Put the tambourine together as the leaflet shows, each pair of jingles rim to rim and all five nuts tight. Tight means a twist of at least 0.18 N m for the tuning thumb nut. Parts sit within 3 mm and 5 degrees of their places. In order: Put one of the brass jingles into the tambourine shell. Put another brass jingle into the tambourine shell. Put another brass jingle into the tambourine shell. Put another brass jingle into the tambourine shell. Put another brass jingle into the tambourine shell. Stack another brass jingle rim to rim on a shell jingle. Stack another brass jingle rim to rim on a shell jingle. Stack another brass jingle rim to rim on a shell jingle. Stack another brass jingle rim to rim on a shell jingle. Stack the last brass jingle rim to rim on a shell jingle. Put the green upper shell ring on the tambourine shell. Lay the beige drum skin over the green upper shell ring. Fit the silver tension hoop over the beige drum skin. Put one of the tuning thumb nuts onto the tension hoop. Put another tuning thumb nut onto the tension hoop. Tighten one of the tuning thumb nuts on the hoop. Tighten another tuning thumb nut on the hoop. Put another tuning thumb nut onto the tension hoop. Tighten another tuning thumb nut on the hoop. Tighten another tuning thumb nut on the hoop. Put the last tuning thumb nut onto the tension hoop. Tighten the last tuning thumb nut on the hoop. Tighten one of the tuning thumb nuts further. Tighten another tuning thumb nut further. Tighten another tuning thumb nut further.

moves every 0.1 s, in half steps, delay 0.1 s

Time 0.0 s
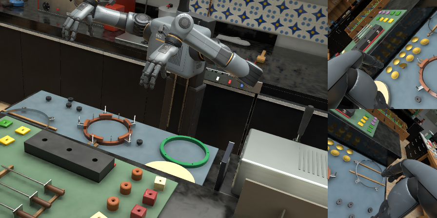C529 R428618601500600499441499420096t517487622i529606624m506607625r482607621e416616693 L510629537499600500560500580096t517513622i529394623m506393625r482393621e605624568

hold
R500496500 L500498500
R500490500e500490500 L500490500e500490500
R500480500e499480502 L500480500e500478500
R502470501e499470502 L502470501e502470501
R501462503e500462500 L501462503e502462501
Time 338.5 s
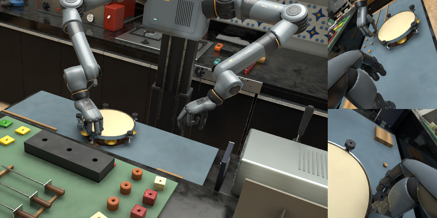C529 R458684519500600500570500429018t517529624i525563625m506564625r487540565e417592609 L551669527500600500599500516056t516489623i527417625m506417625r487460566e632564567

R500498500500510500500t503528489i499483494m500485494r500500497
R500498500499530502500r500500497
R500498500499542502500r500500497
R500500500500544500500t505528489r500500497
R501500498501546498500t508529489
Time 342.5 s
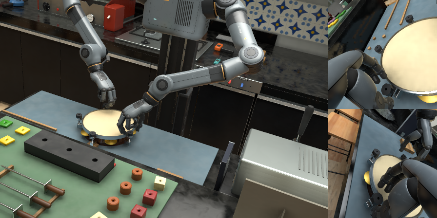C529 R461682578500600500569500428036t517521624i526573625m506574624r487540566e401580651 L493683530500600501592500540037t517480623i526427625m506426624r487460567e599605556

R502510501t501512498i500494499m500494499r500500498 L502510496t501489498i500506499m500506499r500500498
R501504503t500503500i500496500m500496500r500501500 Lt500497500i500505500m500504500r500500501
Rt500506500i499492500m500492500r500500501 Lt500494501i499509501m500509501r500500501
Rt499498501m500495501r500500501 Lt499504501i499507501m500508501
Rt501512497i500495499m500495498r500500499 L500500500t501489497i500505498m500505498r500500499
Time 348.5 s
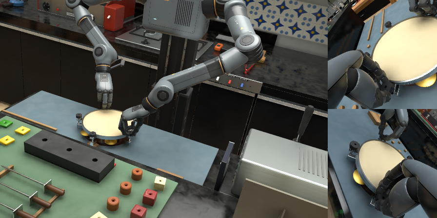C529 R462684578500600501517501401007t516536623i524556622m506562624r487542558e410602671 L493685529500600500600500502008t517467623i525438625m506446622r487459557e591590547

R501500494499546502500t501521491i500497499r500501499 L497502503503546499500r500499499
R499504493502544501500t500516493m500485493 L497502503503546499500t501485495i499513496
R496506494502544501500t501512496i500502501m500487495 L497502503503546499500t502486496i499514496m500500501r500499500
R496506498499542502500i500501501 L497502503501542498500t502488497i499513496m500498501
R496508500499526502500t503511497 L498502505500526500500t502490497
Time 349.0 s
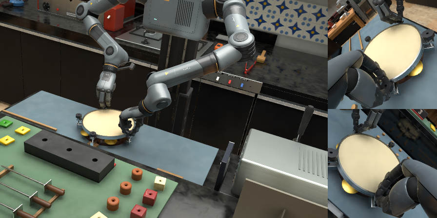C529 R463683577501600500471500404000t515540622i524550621m506562625r486543556e423618676 L493685529499600500590501456006t516466623i525437626m506449621r486457556e582592547

Rt503509497i500503501m500489496 L498502504500510500500t501492498i499512497m500496502
R497508503502502501500t503506498i500504502m500491497 Lt501493498i499511497m500495502
Rt503505499i500504502m500492498 Lt501494499i499511497m500494503
Rt503504499i500503501m500493497 Lt501495499i499510497r500501501
Rt503503499m500493497 L497500501500500500500t501495499m500493503r500501503
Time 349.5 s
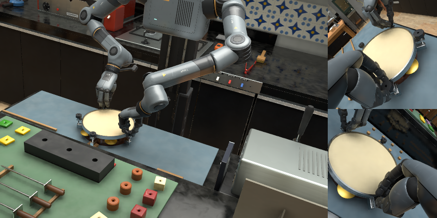C529 R462683577500600500463500407004t515538622i524554623m506563626r486543556e424619676 L492685529499600500586501450010t516469624i525436627m506449621r486457557e582593547

Lr500501503
Lr500501503
hold
L497500501
hold
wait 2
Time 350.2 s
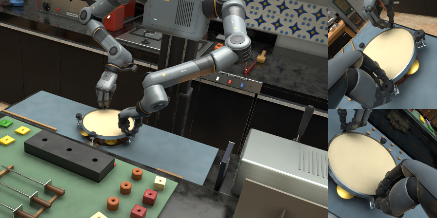C529 R462683577500600500463500407006t515537622i524556623m506563626r486543556e424619676 L492685529499600500586501450012t516470624i525435627m506448621r487459561e582593547

L497500501500498500500
R498508505t502502500i500502501m500494498r500500501 L499502502499492497500t500497499i500505499m500497501
R498504505t502499500i500504501m500496498r500499505 L500504504499484497500t500500499i500499500m500499500
R498500505500492500500t502490501i501511501m500504499r500498507 L501502503501482498500t500501500
R498494505500482500500t501494501i500505501m500500499 L501500503500484500500i500499500
R499488506500476500500t500488501i501508500m500505499r500499505 L501492503498490499500t501501500i500499500m500498501
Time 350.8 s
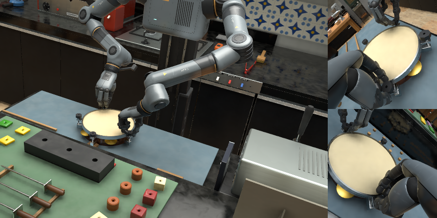C529 R462682577500600500469500405017t517531623i525564624m506565625r487541563e422617677 L492685529500600500592500460015t516473624i525434627m506448621r487459561e584592547

R501484503500472500500t500487501i501510501m500509500r500499504 L501484503500494500500t501502500i500497500m500496501
R502488501501460498500i501510500m500510500 L501480503500490500500t501507500i501493499m500486502r500500502
R502496501501446498500t500494500m500506500 L502482501500482500500t500511500i501491499m500479502r500501504
R502498501500440500500 L503488497498474499500t500507500i501494499r500501504e512468492
R500498500498440499500 L502494496498466499500t500503499m500491501r500501503e506466492
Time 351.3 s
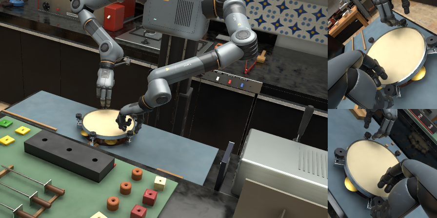C529 R462680578499600500505500400038t517519624i526574625m506574624r487540567e414607674 L492681530500600500596500470036t517481624i526426626m506430624r487459564e586588546

R500500500501440498500 L500496496500464500500i500500499m500498501r500500502
R499500502501438498500 L500496500499464502500t500499500
R497498501501438498500 L500496500499464502500r500500501
R497498501501440498500 L498496504499464502500
R497498501501442498500 L501498503499464502500
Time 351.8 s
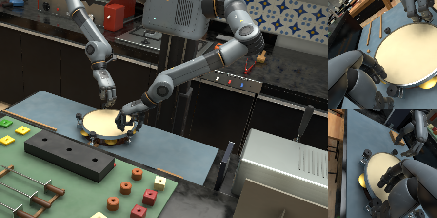C529 R462679577499600500559500419039t517519624i526574625m506575624r487540567e404589662 L492680529500600500600500503039t517481624i526425625m506425625r487460566e590583545

R497498501501444498500 L500496500499466502500
R497500501501446498500 L499496497500468500500
R497500501502448501500 L499498497500468500500
R500498500502446501500 L500498500497468501500
R501498503503442499500 L501498503497466501500
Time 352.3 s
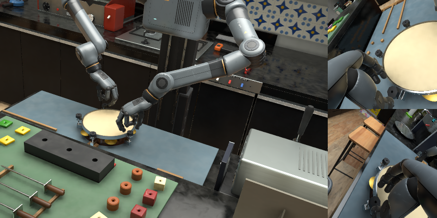C529 R462679577499600500591501459039t517519624i526574625m506575624r487540567e401574643 L492679529500600501594500535039t517481624i526425625m506426625r487460566e597597551

R502496501501440498500 L500500504500466500500e503534517
R502498501501438498500 L498502504500466500500
R501500503503438499500 L498502499497464501500
R499500502503440499500 L500504500499464502500
R500500500502440501500 L500504500500464500500
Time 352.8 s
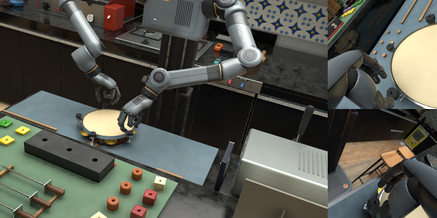C529 R462679578500600500599500515039t517519624i526574625m506575624r487540567e403576632 L492679530500600500577500564039t517481624i526425625m506426625r487460566e599607557

R500502500500438500500e517516453 L501504503500464500500
R500504500500444500500 L501506503498472499500
R497508501502456501500 L498510504498482499500
R497508501502472501500 L499510502500490500500
R499504502500486500500
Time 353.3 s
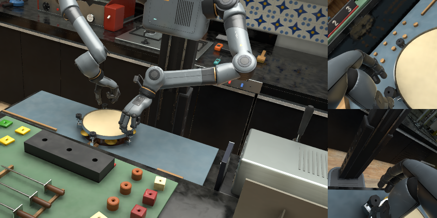C529 R461680578500600500580500560039t517519624i526574625m506575624r487540567e407581622 L492681530500600500558500581039t517481624i526425625m506426625r487460566e596614561

hold
hold
hold
hold
R498508499500506500500t500504500i500497500m500498500 L502508501t500497500i500503500m500503500
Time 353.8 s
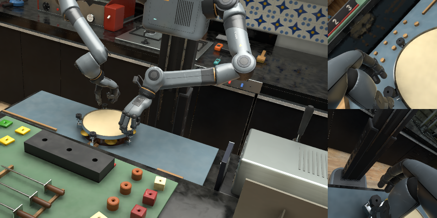C529 R461680578500600500578500563039t517519624i526574625m506575624r487540567e407582621 L492681530500600500557500582039t517481624i526425625m506426625r487460566e595615562

R494516499500508500500i500498500 L504518500500502500500t500496500i500502500m500502500
R493520501500508500500t501513498i500494499m500494499r500500498 L504520502500504500500t501487497i500506499m500506498r500500498
R496518500500508500500t500504500i500496500m500496500r500501500 L504518502500504500500t500496500i500504500m500504500r500500501
Rt500506500i499492500m500492500 Lt500494500i499508500m500509500r500500501
R498502499t499505501i499492501m500492501r500500501 L503504499t500504501i499510501m500510501
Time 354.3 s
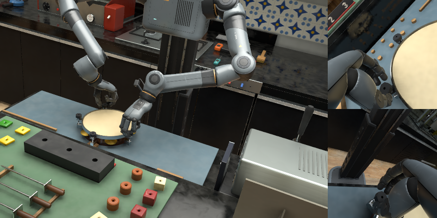C529 R460684578500600500582500557025t517527623i526569624m506569624r487540566e407583621 L493685530500600500559500581026t517474623i526431624m506431624r487460566e596616563

Rt500507498i500497499m500497499r500500499 Lt500497499i500500499m500500499r500500499
Rt502517494i500494497m500493496r500500497 Lt501487496i500502498m500501498r500500497
Rt503527489i499489495m500487493 L500502500t502475492i499508496m500505496
R500500500500504500500t502519493i499492497m500489495r500500497 L498500499500504500500i499510497r500500497
R501498503500522500500t502515495i500493498m500490496r500500497e493490510 L497498497500522500500t503478492i499512496m500506497r500500497e507480485
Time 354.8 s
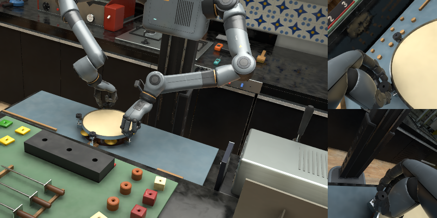C529 R460684578500600500583500556016t517532622i525564624m506567624r487541563e407584622 L494686530500600500560500580017t516469622i525434624m506438622r487460564e596616563

R501498503500540500500 L497498497500540500500t503477491i499513496m500506497r500500497
R499500502500548500500t503517494r500500497 L496498498500548500500t503474490i499516495m500509496r500500497
R499498502500550500500t504520493i499492498m500488496 L496498500500550500500m500509497r500500497
R500498500500550500500t506523491i499491497m500486495r500501497 L496500500500550500500e496448465
R501500498500550500500t508524491i499490497m500485494 L495500502500550500500r500499498
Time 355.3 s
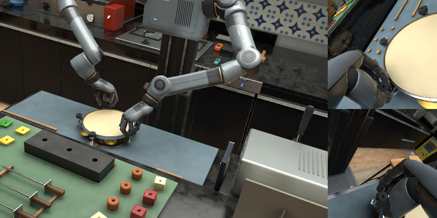C529 R460684578500600500598500522011t515536621i525562623m506565624r487541560e405581628 L494686530500600500585500552010t517466622i525437623m506441622r487460559e598608558

R504500500500548500500t503521492i499489497m500486495r500501498 L492500499502552501500t502476491i499512497m500508497r500499498
R503502497500546500500r500501498e494482519 L492500499502548501500
R502508495501528498500m500484494 L492500499502528501500t502476490i499512496m500509496r500499499
R496504494500500500500t502514494i500495498m500485495 L498504495500496500500t502475490i499514496m500511496
R493504497i500495498m500488496 L498504495t502475489r500498499
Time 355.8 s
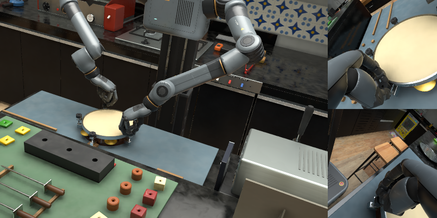C529 R461682579500600500600500493000t517553615i524554621m506560622r486543556e402577635 L494685530500600500598500520008t518464622i525438623m506441623r487458557e593593549

Ri499493498m500491497
R497506501502502501500 Lt502475489i499516495m500512495
Rt502503499i499492498 L496504494500500500500
Rt500476510i500505503m500508505r500498508 Lt502475490i499515495
R504506500r500498507 Lt502478492i499513496m500510496
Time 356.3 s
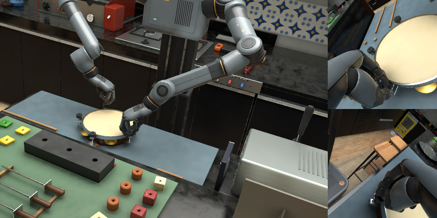C529 R460682579499600501600501491000t517559613i524554621m506551619r486542557e402577635 L494685530500600501597500524008t518464622i525438625m506442623r486457556e595595550

Rt500477509m500507505 L496504498t501480493i499512496m500508497
Rr500500505 Lt501483494i499511496m500506497
L500502496500500500500t500486496i499510497m500505498
hold
hold
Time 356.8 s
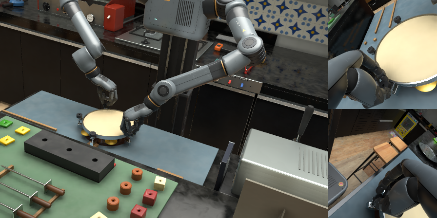C529 R462682579500600500600500492008t517534624i525559624m506558623r487540567e402577635 L494685530500600501597500523009t519463623i525436625m506441624r486457556e595594549

hold
Rm500501502
hold
hold
Lt499486495
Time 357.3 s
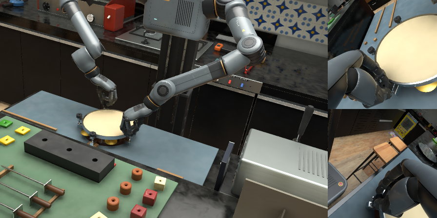C529 R461682579500600500600500492008t517534624i525559624m506559624r487541567e402577635 L494685530500600500597500523009t520464623i525436625m506442624r486457556e595594549

Rm500500501 L496502498
L496502498
hold
Li499512497
Lt500488496i499510497
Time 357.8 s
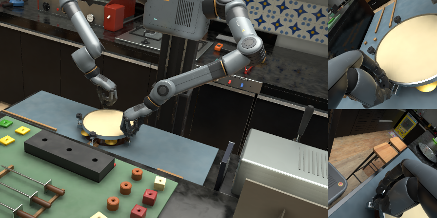C529 R461682579500600500600500492009t517534624i525559624m506559624r487541567e402577635 L494685530500600500597500523009t519464623i525436625m506443624r486457556e595594549

R489506500 L496504498t500495499i500504499m500501499r500500501
R489502500t500498500i500503501m500502502 L494506499t500501500i500500499m500498500r500501502
R491498500t500493500i501508500m500509501 L494504499t499502500i500498500m500496501
R493496501t500487500i501513500m500514500 Lt498505500i500496500m500494501r500501503
R496496500t500488500i501512500m500513500 L496498500498498499500t498509500i501492500m500489501r500501505
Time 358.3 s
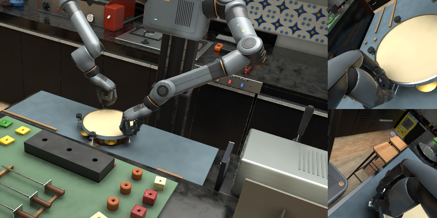C529 R460681579499600501600501492018t517530624i525564625m506565625r487541567e402576635 L494685530500600501597500523016t520469624i525434625m506440624r487458558e595594549

R499496497500498500500m500507500 L496492500t498510500i501490500m500487500r500502506
R501498498500478500500m500502500 L498486499t498508500i500495500r500501505
R501500498500454500500 L501482498500500500500t499505500r500501504
R501500498501442498500 L502488501
R501500498501438498500 L502496501
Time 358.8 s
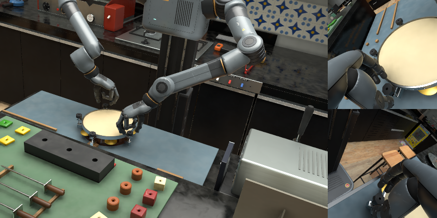C529 R460680579499600500599501515038t516520624i526574625m506574625r487541567e403577633 L493682530500600500597500524038t517480624i526425625m506426624r487460566e595593549

R501502498500438500500e517516453
R501502498500438500500
R501500498500438500500
R501500498500438500500e521510453
R501502498500440500500
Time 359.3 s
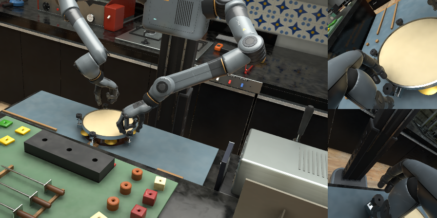C529 R460681578500600500573500568038t516520624i526574625m506574625r487541567e407582621 L493682530500600500597500524038t517480624i526426625m506426624r487460566e596593549

R501502498500440500500
R503502499502438501500
R500500500500440500500
R500500500500462500500e515498476
R502500501500486500500
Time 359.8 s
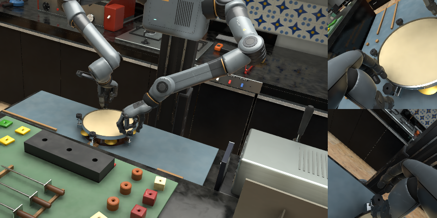C529 R461681578500600500526499597038t516520624i526574625m506574625r487541567e413584611 L493682530500600500597500524038t517480624i526426625m506426624r487460566e596593549

hold
hold
R499506497502512501500t500503500i500498500m500498500
R500514496504522500500t501504500
R500516496504524500500t501510498i500495499m500496499r500500498
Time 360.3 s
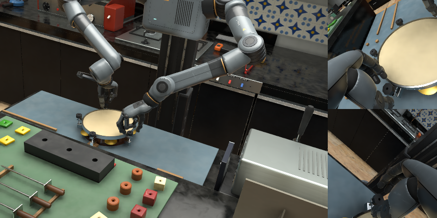C529 R461682577500600502531498595034t517522624i526573625m506573625r487541567e414585609 L493682530500600500597500524038t517480624i526426625m506426624r487460566e596593549

R499514497503520499500t500504500i500495500m500496500r500499500
R501508498501512498500t500507500i499491500m500491500
Rt500499500i500501500m500499500r500500501
Rt500507499i500497499m500496499r500501498
R500504500t501514496i499492498m500494497r500500497
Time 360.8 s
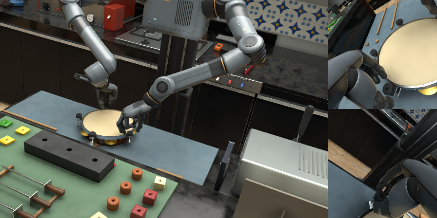C529 R461684577501600503540497592022t517528623i525568625m506567624r487540567e414586610 L493682530500600500597500524038t517480624i526426625m506426624r487460566e596593549

Rt502519495i499489498m500491497r500500497
R500500500500504500500r500500497
R499500502500520500500m500492498r500500497
R501500503500538500500t502514495r500500497
R501500503500548500500r500500497
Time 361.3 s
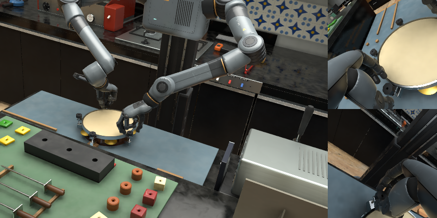C529 R461684577502600503549496587015t516533623i525565624m506565624r487540562e413587611 L493682530500600500597500524038t517480624i526426625m506426624r487460566e596593549

R502502501500548500500r500500497e483492528
R503502499499548502500
R503500499499550502500t508517495r500501498
R500500500500550500500
R500502500501546498500
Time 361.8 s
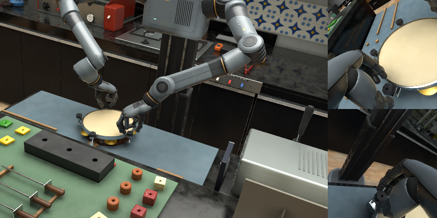C529 R461684577502600502583497556017t512531622i525565624m506566624r487541558e408585620 L493682530500600500597500524038t517480624i526426625m506426624r487460566e596593549

R502500501500528500500t509518494r500501499
hold
Rt510518494m500491496r500501499
hold
Rt508514496i499494498m500493497 L500500500500498500500t500497500i500504500m500503500
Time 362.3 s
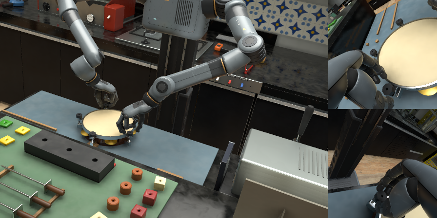C529 R461684577503600502591497542017t513531623i525564624m506566624r486542557e406584625 L493682530500600500597500524038t517480624i526426625m506426624r487460566e596593549

R501500498498494499500t502505499i500498499m500498499 L500500500500486500500t500495499i500503499m500501500
R501500498498486499500t499500500i500501500m500501500 L499502502499472502500t500489498i500506499m500504499r500500498
R503500499500484500500t499499500i500501500m500502500 L499504502497466501500t500498500i500502500m500501500r500500501
R501496498500484500500m500501500e505496485 L500504500497466501500t500495499i500504499m500503499r500500499
R499480497500490500500t500499500i500501500m500501500 L500504500499466502500t500504501i500499500m500500501r500500501
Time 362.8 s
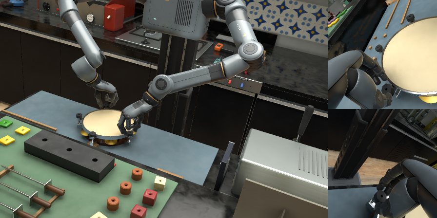C529 R461684577503600502586497551021t513529623i525566625m506567624r486542556e407584623 L493683530500600500590500544027t517473623i526431625m506429624r487460566e598600553

R494466493500500500500t500496500i500504500m500504500 L500504500499466502500
R485472485502524501500t502491500i501508500m500507500r500499505 L499502502497466501500
R479486479502546501500t503492500i501506500 L499502502497466501500
R475494473500558500500m500503500r500500506 L498504504497466501500
R477498474500562500500r500499505e488484532 L499504502497466501500
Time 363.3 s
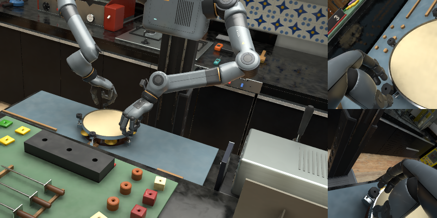C529 R458678573503600502595497532036t515521623i526573625m506574624r487541561e405580625 L493683530499600499571501571030t517476624i526430624m506429625r487460566e598611560

R477500472501564503500t501499501r500499505e489480530 L499504502497466501500
R477500472501564503500e490480526 L499504502497466501500
R477500474499564502500 L501506503499466502500
R478500475499562502500t501500500 L499504502499466502500e477520512
R478502475499562502500 L499504502498466499500
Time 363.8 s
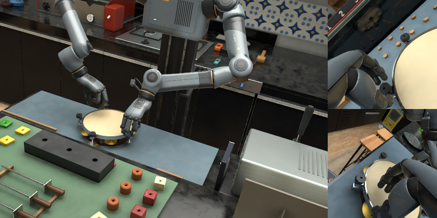C529 R451678565502600501596498471038t516519624i526574625m506574624r487541566e402576633 L493685530498600498544503590030t517476624i526430624m506429625r487460566e594619565

R477502474501562503500 L499502502498468499500t500497500i500502500m500503500
R479500478499554502500 L500502500498482499500t500495500i499507500m500506500
R484500482499544502500 L500502500500494500500t500495500
R489500484500538500500e497510521 L501502498500500500500t500495500m500506500e497500501
R490500483499542502500e497546547 L500502500500514500500t500496500i500499500m500501500e510492493
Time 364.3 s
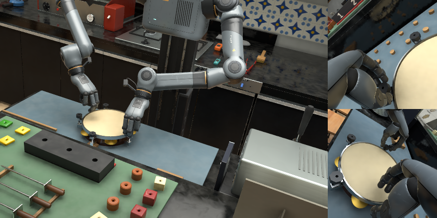C529 R445678559501600501570500428038t517520624i526574625m506574624r487541566e402571636 L493685530499600497527503596021t517472624i525435625m506434625r487460566e589623567

R485500480499550502500e500566559 L502502501500530500500t500498499i500501500m500502499
R481502478499554502500e507576558 L502502501500540500500t501491497i500505499m500505498r500500498
R478504475498560504500 L500500500500546500500t501484495i499509498m500508497r500500497
R476506471498558504500 L498500499502548501500t500487496i499507498m500507497r500500497
R475508473499550502500 L498500499502548501500r500500497
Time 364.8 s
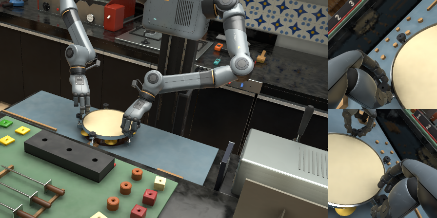C529 R441679553501600501527500404038t517520624i526574625m506574624r487541566e403587649 L493686530498600497556504583017t519470623i525437625m506436624r487460564e595618564

R481510478499536502500 L498500499500548500500t498486496i499507498m500506498r500500497
L499500497500548500500t497484495i499509497m500507497r500500497e511456470
R496502498499504502500 L502500496500538500500t500485495m500507497r500500497
L501498494500518500500t500486495m500507497
Lr500499498
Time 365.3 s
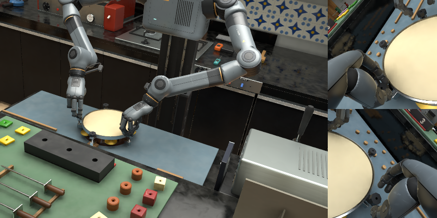C529 R437680550500600500505500400038t517520624i526574625m506574624r487541566e405596651 L493686531497600498584504554010t521466622i525441623m506439623r487460560e599608558

hold
L500498496500500500500
Lt497485495r500499498
hold
R503504499500496500500t500501500m500499500 L501498494500496500500t498491497i500503499m500505498r500499500
R504512500498488499500t500506499i500498500m500498500 L501498492500490500500t500499500i500501500m500501500r500501501
R504518500496482500500t500502500i500499500m500499500 L504498491500484500500t500500499i500500499m500500499
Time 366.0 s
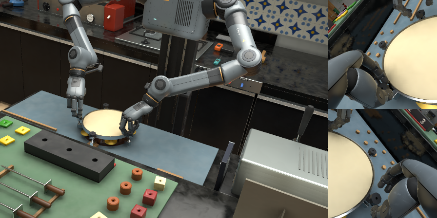C529 R438680550500600500507500400038t517520624i526574625m506574624r487541566e405596651 L493685531497600498584503555013t522468623i525439624m506437624r487458557e599608557

R504518502494482499500t500503500i500499500m500499500 L503498493498480499500t499500500i500499500m500499500
R502514501496486498500t501509498i500495499m500495499r500500498 L503498493498474499500t499500500i500498500m500499500
Rt500501500i500499500m500499500r500499500 L505498494500464500500t499501500i500498500m500498500
R503500499t500506499i500497500m500497499r500500499 L504500495500456500500t497504500i501494500m500495500r500500503
Rt499495501i500501501m500501501r500500501 L503500499497452501500t495506499i501493500r500501506
